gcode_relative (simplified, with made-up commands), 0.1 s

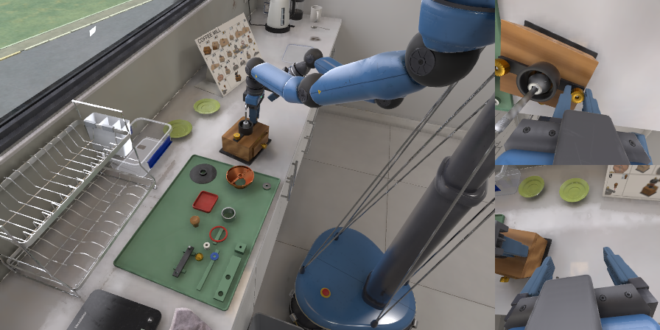R 621 -206 1002, 61 24 -75, 36 -93 0, 94. L 618 -44 963, 0 0 -100, 22 -98 0, 25. Base. Camera 90 845 1737, 37 -59 -71, -84 -54 1

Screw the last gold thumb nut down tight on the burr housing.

T2 G91 G1 X0.4 Y-0.4 Z-0.1 A0.0 B0.0 C-10.9 S0.0
